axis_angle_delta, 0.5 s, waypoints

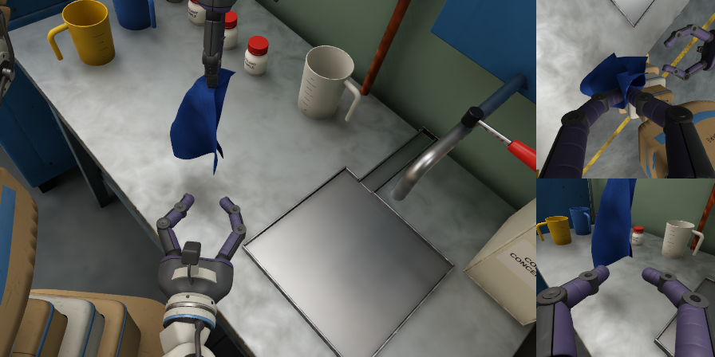R 358 182 968, -2 99 -15, 100 2 0, 36, tips 0 -26 146, 0 26 147. L 349 330 1076, 0 -37 -93, 0 -93 37, 0, tips 0 8 146, 0 -9 147. Camera 402 -98 1490, 7 54 -84, 99 5 12

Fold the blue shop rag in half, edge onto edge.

right position: 0.2 5.0 0.7; rotation: 0.87 0.00 0.49 6.1; gripper: 3.6; thumb: 0.0 0.0 0.0; index: 0.0 0.0 0.0
left position: 0.0 0.0 0.0; thumb: 0.0 -3.2 -2.2; index: 0.0 4.4 -3.4
